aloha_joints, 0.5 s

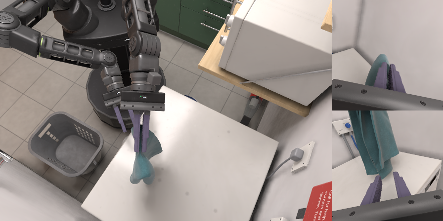R joints 26 58 51 120 21 -66 111, 660 -24 964, 94 10 -34, 11 -99 0, 30. L joints -45 52 -51 62 51 23 154, 821 -1 1190, 85 -28 -44, -22 -96 18, 7. Torso joints 549. Camera 1028 4 1810, -42 13 -90, 27 96 1
[-0.789, 0.902, -0.896, 1.078, 0.896, 0.410, 2.689, 0.06, 0.462, 1.013, 0.897, 2.090, 0.372, -1.147, 1.939, 0.27, 0.549]

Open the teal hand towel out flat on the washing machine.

[-0.790, 0.902, -0.896, 1.078, 0.896, 0.410, 2.689, 0.06, 0.410, 1.042, 0.895, 2.029, 0.389, -1.195, 1.937, 0.24, 0.549]
